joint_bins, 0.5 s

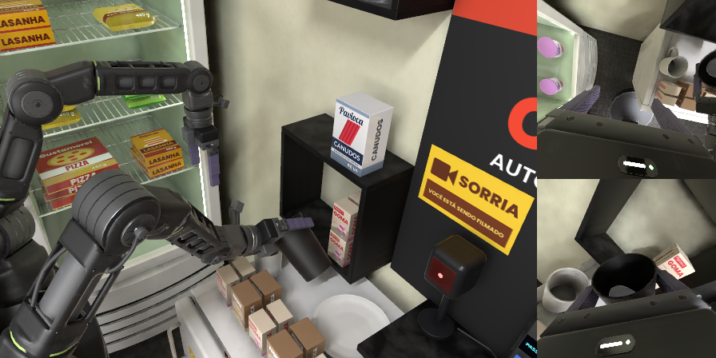R joints -26 36 -11 118 -156 39 -84, 674 -48 185, 91 11 -39, 39 -50 77, 100. L joints -36 28 -38 78 -3 79 2, 549 199 282, 0 0 -100, 0 -100 0, 110. Torso joints 594. Camera 187 -684 913, 44 69 -57, 84 -54 0

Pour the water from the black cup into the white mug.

118 135 122 128 139 137 112 219 128 128 128 128 128 128 128 255 128
